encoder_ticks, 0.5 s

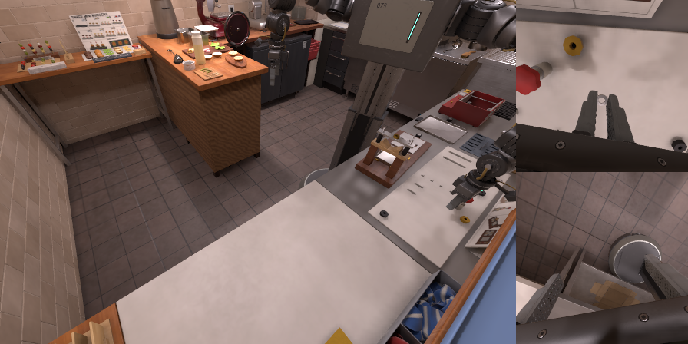R joints 120 51 -125 125 -71 10 -135, 431 -350 1186, 0 0 -100, -91 -42 0, 110. L joints 80 57 -118 88 -53 -5 5, 459 483 940, 1 0 -100, 90 -43 0, 14. Torso joints 939. Base. Camera 1270 210 1580, -56 -43 -71, -62 79 0
3418,2626,630,3468,1239,2158,514,110,2954,2699,701,3046,1450,1996,2108,14,939,0,0,2048

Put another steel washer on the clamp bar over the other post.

3419,2627,630,3468,1239,2157,514,110,3078,2700,729,3322,1296,1945,2361,0,939,0,0,2048
